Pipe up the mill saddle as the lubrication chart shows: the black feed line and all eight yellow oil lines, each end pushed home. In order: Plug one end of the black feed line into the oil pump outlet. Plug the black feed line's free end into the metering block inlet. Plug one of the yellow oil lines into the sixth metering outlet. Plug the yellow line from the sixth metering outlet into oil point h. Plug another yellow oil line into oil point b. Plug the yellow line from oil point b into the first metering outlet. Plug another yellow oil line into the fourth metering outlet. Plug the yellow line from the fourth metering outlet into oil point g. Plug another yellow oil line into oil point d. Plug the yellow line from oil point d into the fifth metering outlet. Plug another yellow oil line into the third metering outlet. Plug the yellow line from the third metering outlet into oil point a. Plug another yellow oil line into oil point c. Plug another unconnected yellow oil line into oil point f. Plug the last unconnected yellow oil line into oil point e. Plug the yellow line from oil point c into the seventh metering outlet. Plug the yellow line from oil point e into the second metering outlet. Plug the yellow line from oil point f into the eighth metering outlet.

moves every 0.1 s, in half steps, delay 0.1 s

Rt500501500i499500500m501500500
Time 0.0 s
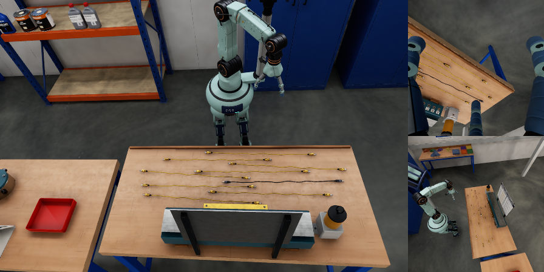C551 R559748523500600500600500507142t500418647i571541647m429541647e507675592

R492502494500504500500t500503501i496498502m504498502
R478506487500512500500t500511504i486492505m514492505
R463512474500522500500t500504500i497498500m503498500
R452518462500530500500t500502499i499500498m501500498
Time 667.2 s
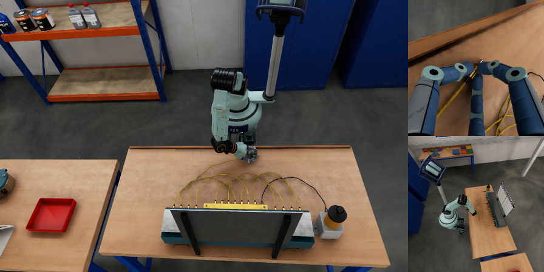C551 R534826469575565513546462420009t500488645i509505644m489509646e498704489

R502496499499502498500
R502488499
R496478508501504496500m502496498
R489472523501508491500t500502499i501501500m501496499
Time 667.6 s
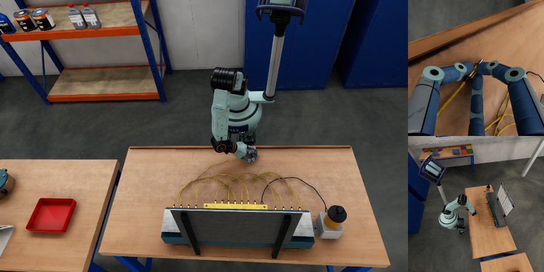C551 R535825469576564512545461420008t500487646i509505644m489508646e498704490

R477478553502512489500
R469488577502512489500
R477498564501508491500
R489506534501506496500
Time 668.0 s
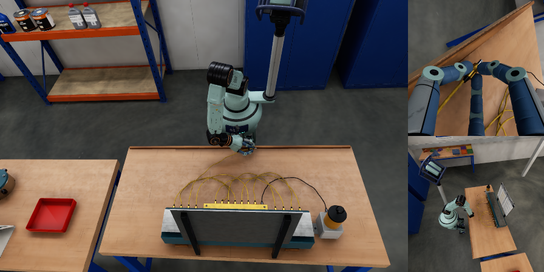C551 R530821480581558506536459416010t500486646i509506644m489508646e493700495

R496512512501502497500
R497514503
R498516501
R500514500
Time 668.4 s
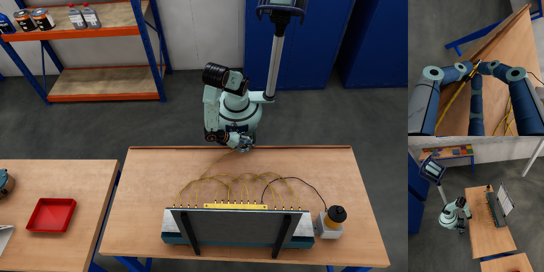C551 R529822484583556504532458415009t500487646i509506644m489508646e489702495

R500510500
Ri498499500
hold
Rt500502499i496498499
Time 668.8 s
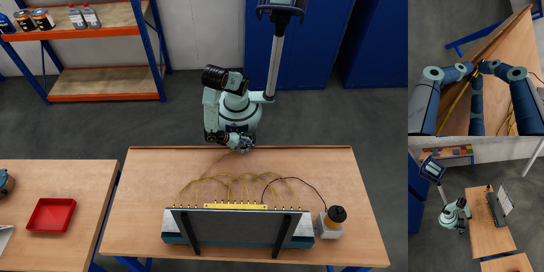C551 R528824485583556505533458415010t500487645i511507645m489509646e488704493

R499502498t500503498i494496497m503494498
R499490496t500504498
R497474492500502500500
R490464478500508500500t500503499i498499499m504497498
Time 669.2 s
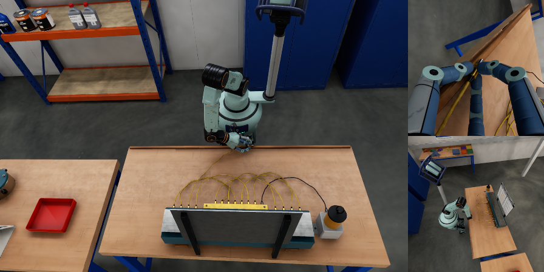C551 R528822484583556504532459415008t500487645i509505644m488507647e489703494

R482462462499516498500i499500500m503498498
R473466450499522496500
R465472445499524496500
R462474442499524498500i499499500
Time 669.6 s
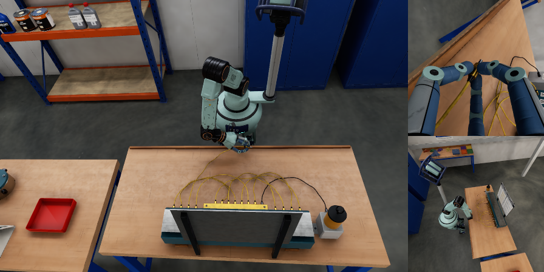C551 R524814475583555493521458412009t500487645i509505645m488508646e490698500

R464476443499524498500
R463480445497528497500
R462484450494530500500
R458486456492530501500i498499499m504497498
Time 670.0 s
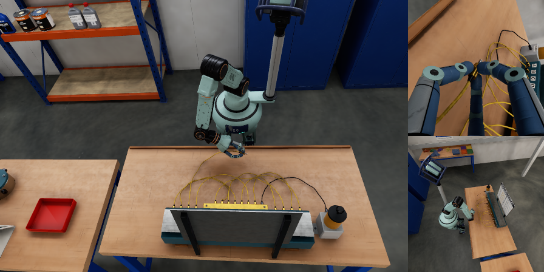C551 R515810462581553476502457410009t500487645i509505645m488508646e488697502

R458486462491530503500i499499499
R459488464491532503500m503498499
R462490465491534503500
R461490463491532503500
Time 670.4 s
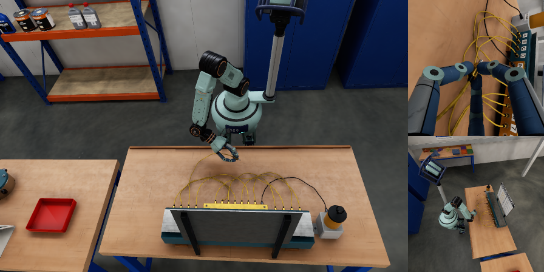C551 R506807453572553455483451415009t500487645i509505645m488508647e487695506

R462490461491532503500m504497498
R463490458491532503500i498499499m505497498
R463490458491532503500t500504498i497498498m506496497
R466492459491532505500t500505498
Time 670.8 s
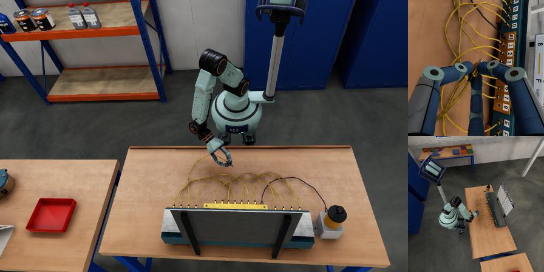C551 R497804443558551436465445424009t500487645i509505645m489508647e487693507

R469494462490532508500
R474496463491532510500
R477498461491532512500
R477500461491530512500
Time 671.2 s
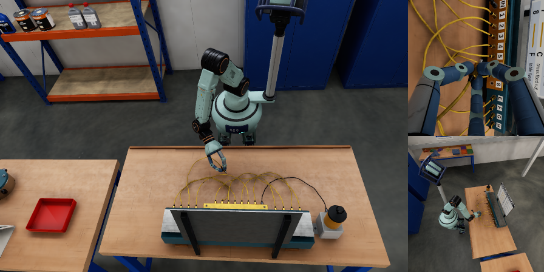C551 R490803434538549421452438438008t500488645i509505644m489508647e489693508

R474500463491530512500
R473502461491532512500
R475502460491530512500
R474502458491530512500
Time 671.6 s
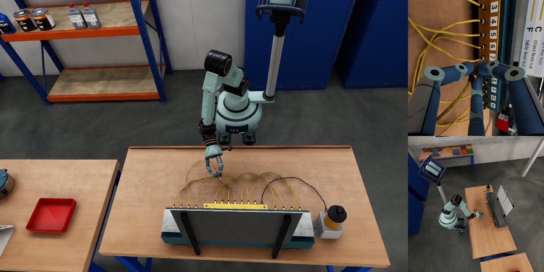C551 R483803425515546412445430454008t500488645i509505644m489508647e493693505

R473504456491530512500
R474514452494530513500
R474522448495530517500
R477530442497528516500
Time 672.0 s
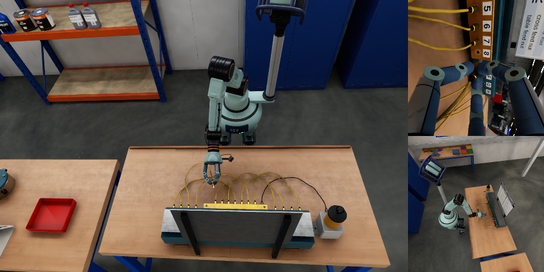C551 R476805415491541409444423470008t500488645i509505644m489508647e496696499

R481534443498524513500
R488536451499514509500
R495534457499506504500
R499524468
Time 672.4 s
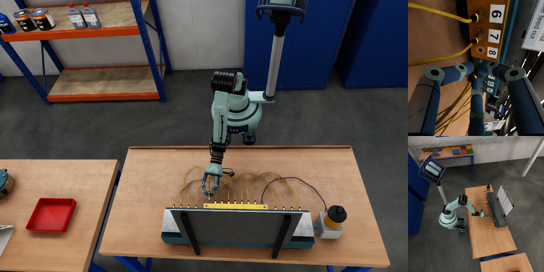C551 R472813404475539411447418479008t500488645i509505644m489508647e498705488

R501516478t500503499m506495496
R502506489t500501500i499500500m504496498
hold
R500500500t500502499m504496498
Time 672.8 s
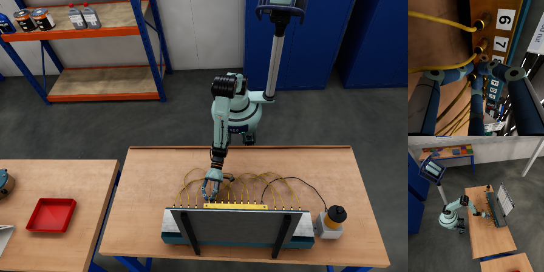C551 R472815400475539411447418479008t500487646i509505645m489508647e498710484

Rt500503499
hold
R501496496498496501500
R502494493496494499500
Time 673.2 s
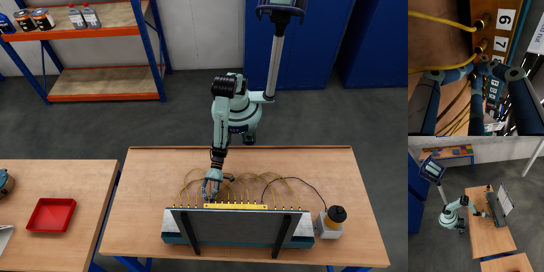C551 R472815400475539411447418479009t500487646i509505645m489508647e498710484

R497496492
R495500493498498501500
R497500497
hold
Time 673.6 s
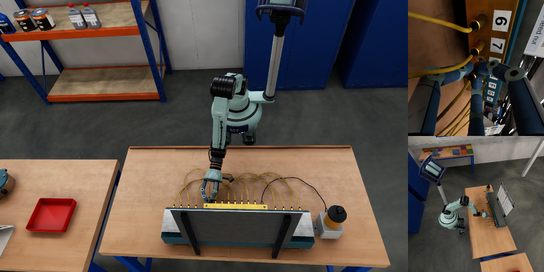C551 R472815398478537410448417479009t500487646i509505645m489508647e497710484

hold
hold
R497502499
R497504497
R496504495
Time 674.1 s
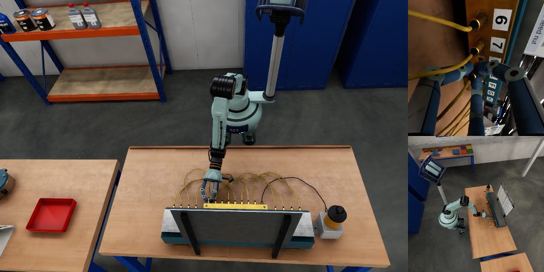C551 R471815398478537410448417479009t500487646i509505645m489508647e497710484

hold
R497500499
hold
hold
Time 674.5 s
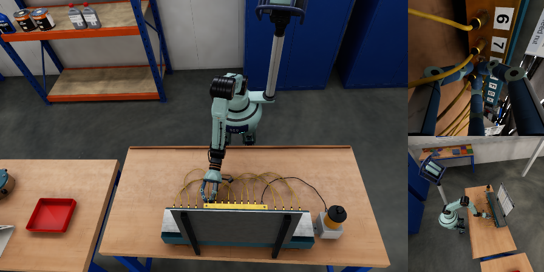C551 R471815398478537410448417479009t500487646i509505645m489508647e497711484

hold
R501500497
R503502497i497499499m505496497
R502502495t500505498i496499499m506495497
hold
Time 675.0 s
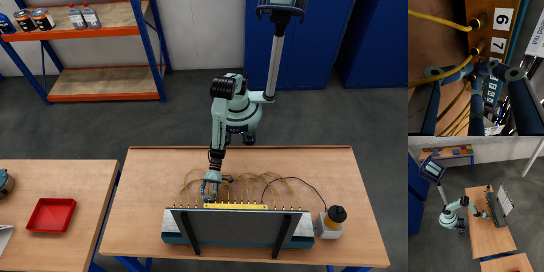C551 R471815397478537410448417479008t500487646i509505645m489508647e497711483

R500500494m507495497
Rt500506498i495498498m508494496
R498500494t500507497i494497497m509494495
Rm510493494
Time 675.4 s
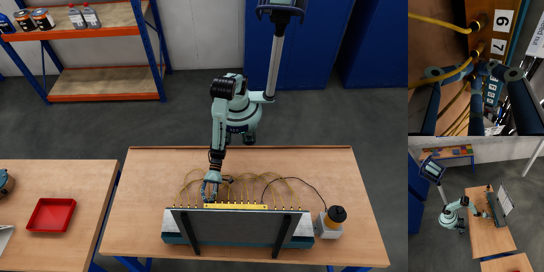C551 R471815397478537410448417479008t500487646i508504645m489507647e497711483

Rt500508496i493497496
hold
Ri493497497
hold
R500502494t500509496i492496496m512493493
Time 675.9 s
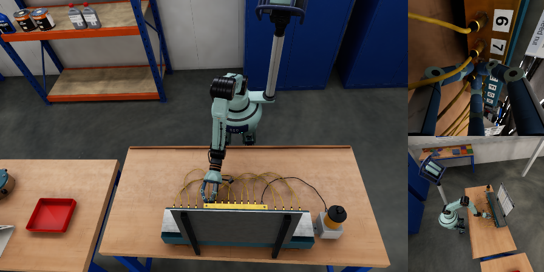C551 R471815397478537410448417479007t500488646i508504645m489507647e497711483

R499500492i491495495m513492493
R501498491
R501498491
R501500491t500510495
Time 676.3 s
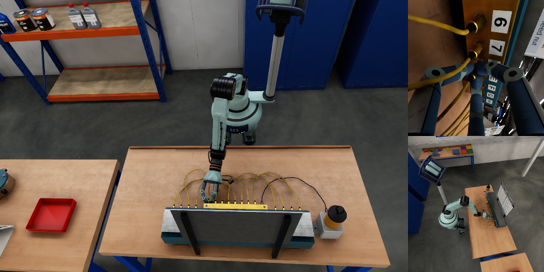C551 R471815396478537410448417479006t500487646i508504644m490507647e497711483

hold
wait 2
Rt500506497i495498498m509494495
R499502496t500500499i502502500m501498498
Rt500496500i507505502m496501500
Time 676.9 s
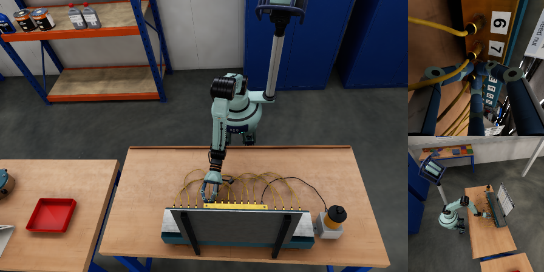C551 R472815396477537410448417479007t500487646i508504644m489507647e497711483

Rt500496500i508505502m496502500
Rt500496500i506504502m496502500
R501500502498498501500m498501500
R500502513489494500500t500499500
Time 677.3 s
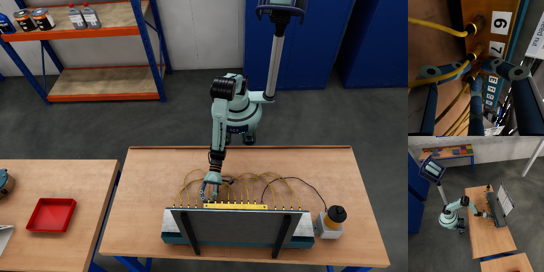C551 R471815395478537410448417479019t500482646i515509646m485509646e497712483

R499506522479490501500t500501500i499500500
R498508524471488502500i499500500
R498510524470486500500
R500506517479490501500
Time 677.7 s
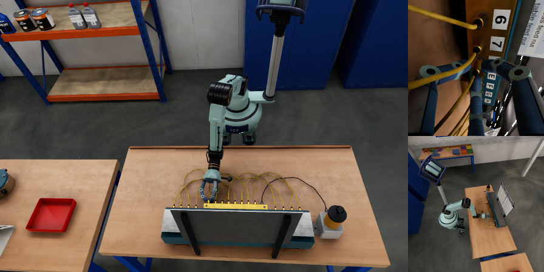C551 R472816400484522404450414489019t500483646i515509647m485509646e493717480

hold
hold
hold
R499500503t500504500i496497500m504498500
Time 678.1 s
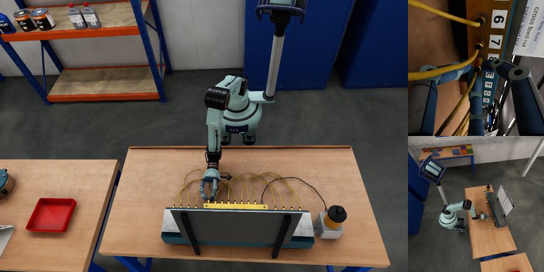C551 R472816401487516402451413493018t500483646i515509647m485509646e490721478

R498500507
Rt500504500i496497500m504498500
Rt500504500i495497500m504497500
Rt500504500m504497500
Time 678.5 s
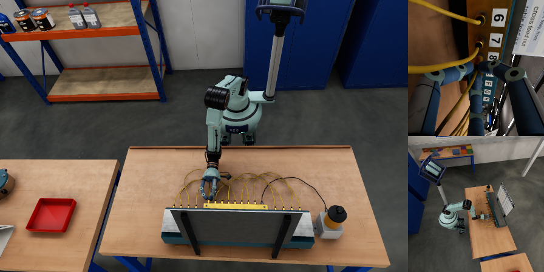C551 R471816402487516402451413493010t500487646i511506647m489507646e489721479

Rt500504500i495497500m504497500
Rt500504500i495497500m505498500
Rt500504500i495497499m505498500
Rt500505500i494497499m506497499
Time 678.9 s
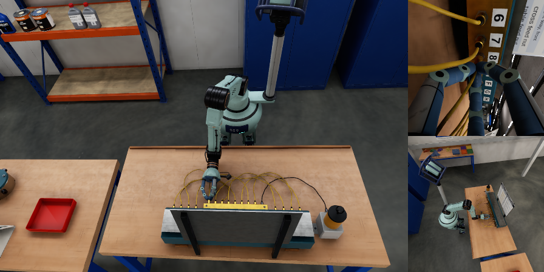C551 R471816402487516402451413493002t500491647i507504648m492504648e489721479

Rt500506500i497499499m502499499
Rt500504498i494497497m505497497
Rt500508496i489494494m511494495
Rt500511494i485491491m515491492
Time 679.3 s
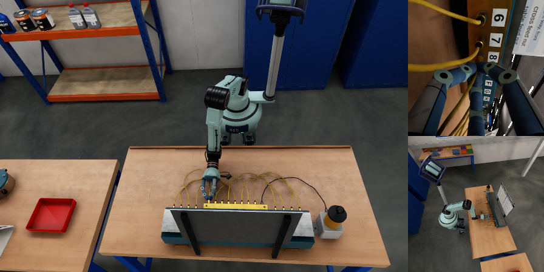C551 R472816402487516402451413493001t500492648i507504649m492505648e489721479

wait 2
R500500494m515491491
R498500490
R500500487t500510495i486492492m514492492
R498500484t500509495i488493493m512493493
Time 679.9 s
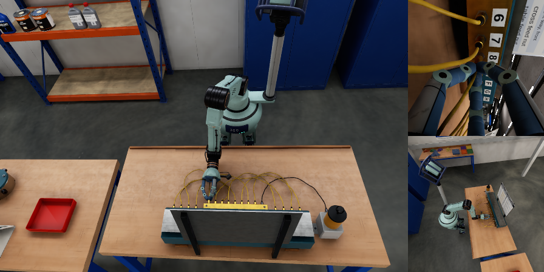C551 R471816402487516402450413493001t500492648i507504649m492505649e489721479

R498500482
R496500482i487492493m513492493
R497502480t500510495i485492492m514491492
R496502478t500511495m515491492
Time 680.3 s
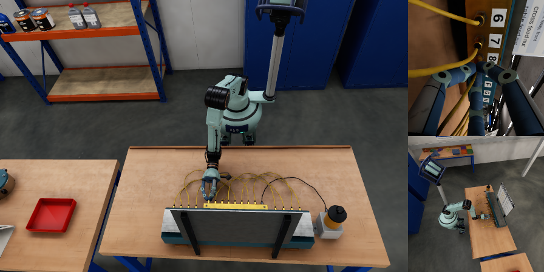C551 R471816401487515402450413493000t500492647i507503648m492505648e489721479

Ri485493491
hold
hold
R496502482
R496504478
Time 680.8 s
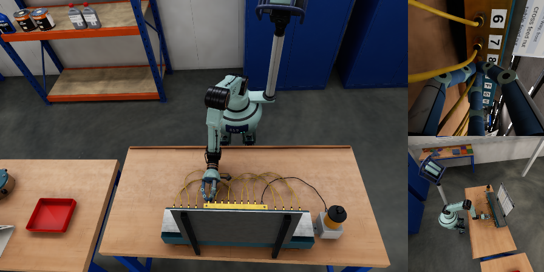C551 R471816400487515402450413493000t500492648i507503649m492505648e489722478

R496504476
hold
R496502476
hold
hold
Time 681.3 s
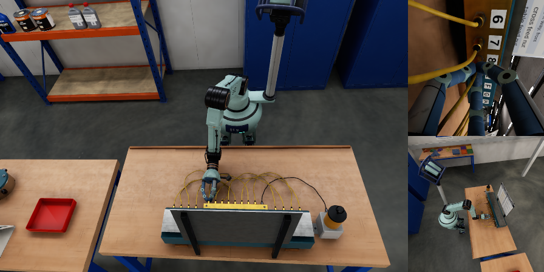C551 R471816400487515402450413493000t500493648i506502648m492505648e489722478

R494504477
hold
R495504485
R497502492
R497502497
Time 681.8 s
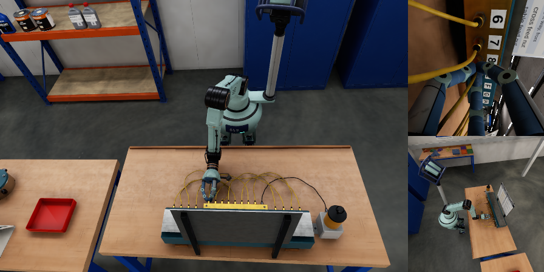C551 R471816400488515402450413493000t500493648i507503648m492505648e489722478

R497500499
R498502501
R497502499t500510495i488494493m513492492
R497502499i487493493m514491492
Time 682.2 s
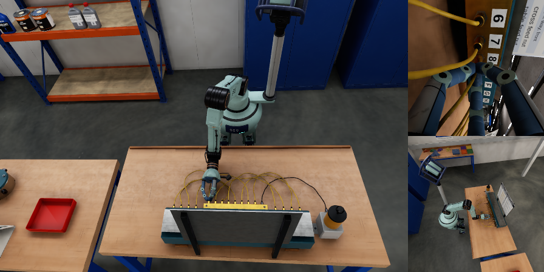C551 R471816401487515402450413493000t500493648i505502648m492505649e489721478

R497500499i487493492m515491491
Rt500511495
hold
Rm514491491
Rt500506496i493496494m509494494
Rt500497498i503502498m500499497
Rt500491499i509506499m494503498
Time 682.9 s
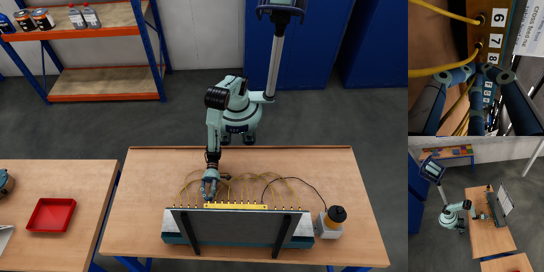C551 R471816401487516402451413493000t500493648i505502648m492506648e489721479

Rt500490500i510507500m493504499
Ri509507500m493504500
Rt500497500i504503500m496502500
Rm499500500
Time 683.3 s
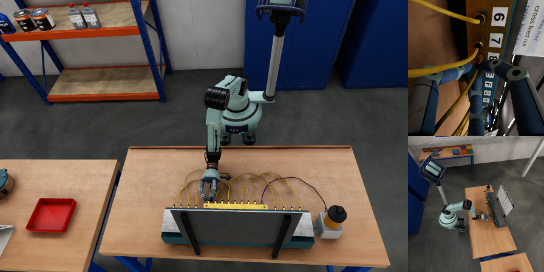C551 R471816401487516402451413493017t500483647i514508647m486508646e489721478

R501498502i499499500
R505490513
R508478523
R507464525
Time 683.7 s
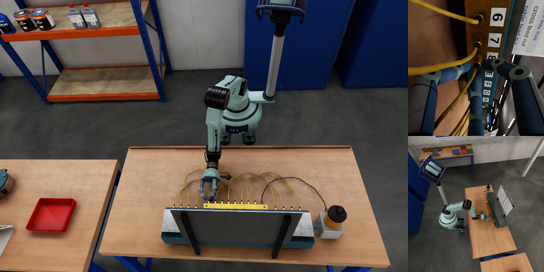C551 R471815402487515402451413493019t500482647i515509647m485509646e489720479

R504450524
R503438525
R500432523501500497500t500494500i505503500m495503500
R496450525504502492500t500493500i506504500m494504500
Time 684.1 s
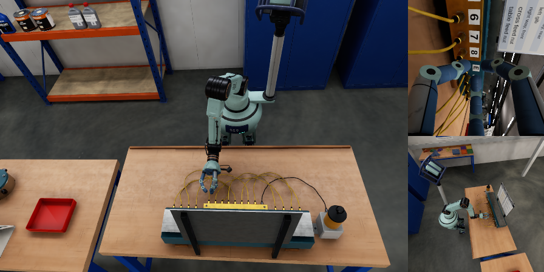C551 R473804407487516402451413493019t500482647i515508647m485509646e491710486

R489466529506504487500t500495500i505503500m495503500
R485470540511504479500t500487500i513508500m487507500
R481460552515504471500t500495500i505503500m495503500
R479454554514506469500t500486500i513508500m487507500
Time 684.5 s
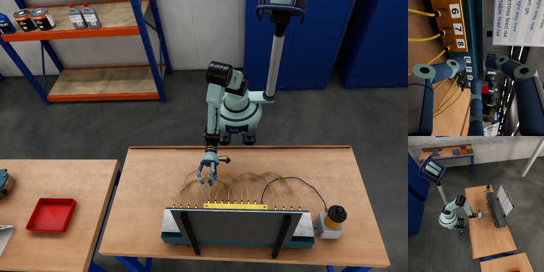C551 R471795414487522403442419489036t500473647i522513647m478513646e493699497

R479452553516506469500t500496500i505503500m495503500
R477454553517506466500t500485500i513508500m487508500
R478456555516506469500t500496500i504502500m496503500
R479462548514506474500t500486500i513507500m487507500
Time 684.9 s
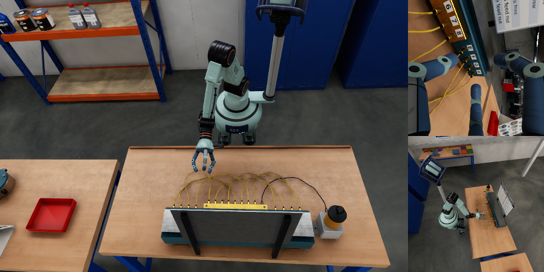C551 R466786427490536407423438484061t500461647i533519647m467519647e498686515

R482468538513504476500t500496500i505502500m495502500
R488478526508502482500t500485500i513508500m487507500
R492486518507502489500t500477500i520512500m480512500
R497494510t500467499i524514500m476514500
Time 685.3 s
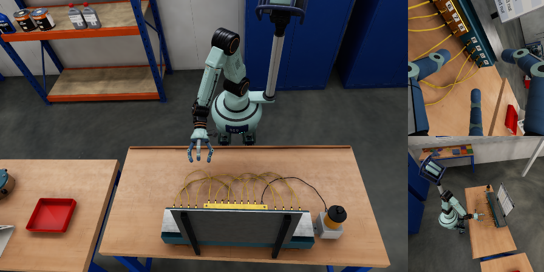C551 R463779436494545411413453482084t500450647i543525647m457525647e503680527

R499498503t500478499i521512499m479512499
hold
Rt500498499
Rt500499500
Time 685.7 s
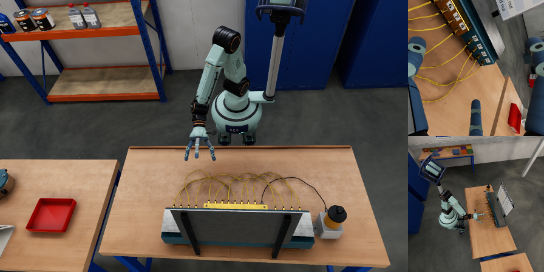C551 R462778437495547412412455482142t500419647i570541647m430540647e503680529

hold
hold
hold
hold
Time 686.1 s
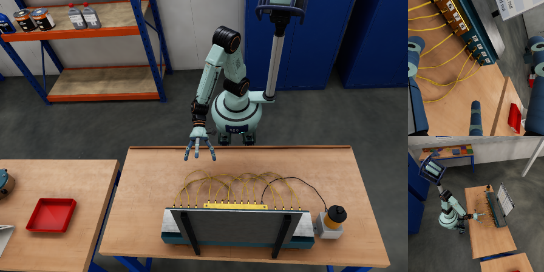C551 R462778437495547412412455482142t500418647i571541646m429541646e503680529

hold
hold
hold
hold
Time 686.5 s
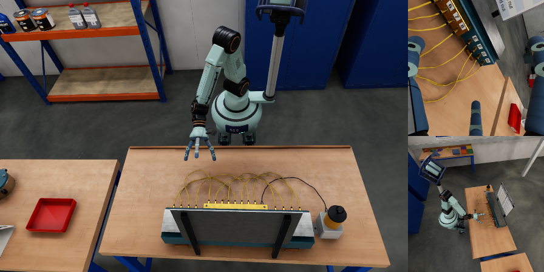C551 R462778437495547412412455482142t500418647i571541646m429541646e503680529

hold
hold
hold
hold
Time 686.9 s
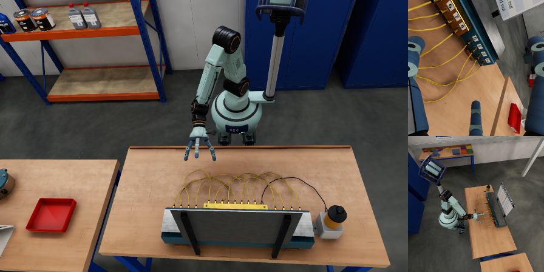C551 R462778437495547412412455482142t500418647i571541646m429541646e503680529

done
